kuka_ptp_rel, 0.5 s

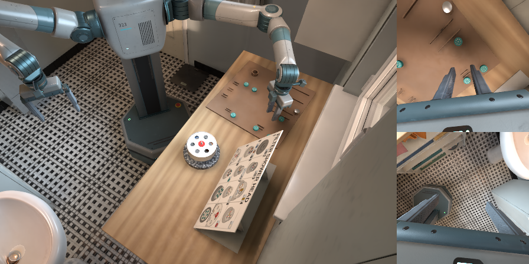R joints -15 125 19 122 -60 73 -142, 447 -404 251, 0 0 -100, 0 -100 0, 128. L joints 93 56 -96 78 -87 88 -70, 663 477 95, 0 -1 -100, 100 -3 0, 41. Torso joints 680. Base. Camera 1245 -96 1088, -52 18 -84, 35 94 -1

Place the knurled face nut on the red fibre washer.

R: PTP_REL {A1 -0.20, A2 -0.04, A3 -0.07, A4 0.10, A5 -0.21, A6 -0.22, A7 0.09}
L: PTP_REL {A1 -2.53, A2 3.10, A3 -0.49, A4 -14.36, A5 0.46, A6 -2.22, A7 -23.08}
SET_torso({t1 1.9})
